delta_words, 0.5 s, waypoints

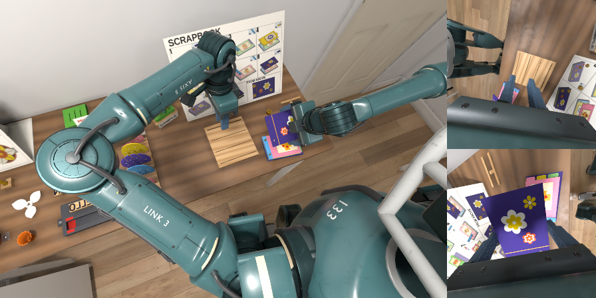R 232 581 310, -18 91 38, 30 42 -86, 99. L 17 512 285, 9 98 -19, -39 21 90, 26. Base. Camera 1596, 4 93 36, 100 -4 0

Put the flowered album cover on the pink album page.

R right 41 down 70 near 9 tipnear 18 cw 6 tipright 7 close 13 L left 40 down 21 near 57 tipaway 11 cw 2 tipleft 4
